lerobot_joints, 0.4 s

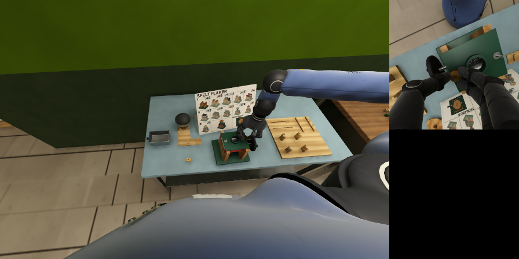R joints 71 72 -91 133 -80 -18 93, 468 -392 178, 0 0 -100, 54 84 0, 13, tips 0 -18 176, 15 17 177, -15 18 178. Torso joints 919. Base. Camera 123 -23 888, 53 -11 -84, -20 -98 0
{"j1.pos": 70.8, "j2.pos": 71.6, "j3.pos": -91.4, "j4.pos": 133.3, "j5.pos": -79.8, "j6.pos": -18.2, "j7.pos": 92.6, "grip.pos": 9, "thumb_x.pos": 0.0, "thumb_y.pos": -18.4, "thumb_z.pos": 176.2, "index_x.pos": 15.2, "index_y.pos": 16.6, "index_z.pos": 177.5, "middle_x.pos": -15.2, "middle_y.pos": 17.8, "middle_z.pos": 177.9, "t1.pos": 919.4, "forward.pos": 0.0, "left.pos": 0.0, "turn_left.pos": 0.0}

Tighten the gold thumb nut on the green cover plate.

{"j1.pos": 69.4, "j2.pos": 71.7, "j3.pos": -89.9, "j4.pos": 133.4, "j5.pos": -80.1, "j6.pos": -18.3, "j7.pos": 123.2, "grip.pos": 7, "thumb_x.pos": 0.0, "thumb_y.pos": -16.9, "thumb_z.pos": 175.2, "index_x.pos": 15.2, "index_y.pos": 15.6, "index_z.pos": 177.5, "middle_x.pos": -15.2, "middle_y.pos": 15.8, "middle_z.pos": 176.9, "t1.pos": 919.3, "forward.pos": 0.1, "left.pos": 0.0, "turn_left.pos": 0.0}
